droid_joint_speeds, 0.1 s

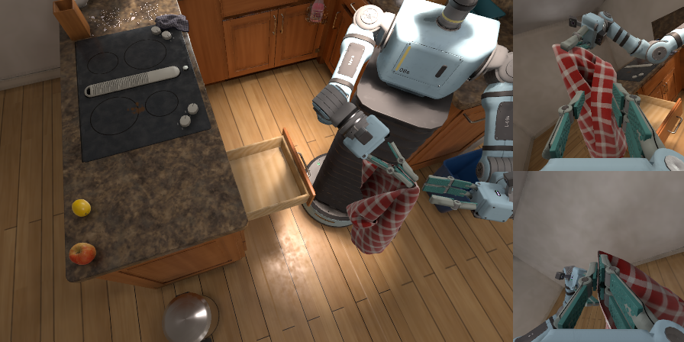R joints 69 -2 78 66 -88 -171, 556 13 1434, 34 92 -18, 68 -37 -63, 2. L joints 48 22 87 99 -85 111, 502 114 1339, 23 -97 -8, -89 -18 -41, 46. Torso joints 503. Camera 923 -159 1970, -39 -20 -90, -45 89 0

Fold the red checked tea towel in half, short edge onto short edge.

[0.00, 0.00, 0.00, 0.00, 0.00, 0.00, 1.00, -0.04, 0.03, 0.26, -0.15, 0.08, -0.48, 0.62, 0.000]
